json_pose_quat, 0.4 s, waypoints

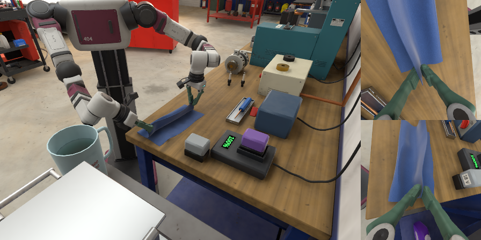R 467 165 935, -16 69 -71, 89 41 20, 1. L 310 387 935, -7 -5 -100, -79 -61 8, 2. Camera 1132 157 1453, -79 16 -59, 20 98 0
{"right": {"position": [0.467, 0.165, 0.935], "rotation": [0.263, -0.469, -0.796, -0.278], "gripper": 0.001}, "left": {"position": [0.310, 0.387, 0.935], "rotation": [0.036, 0.896, -0.442, -0.019], "gripper": 0.002}}

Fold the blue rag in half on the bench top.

{"right": {"position": [0.481, 0.176, 0.915], "rotation": [0.239, -0.487, -0.770, -0.335], "gripper": 0.000}, "left": {"position": [0.325, 0.398, 0.915], "rotation": [0.031, 0.896, -0.442, -0.015], "gripper": 0.000}}
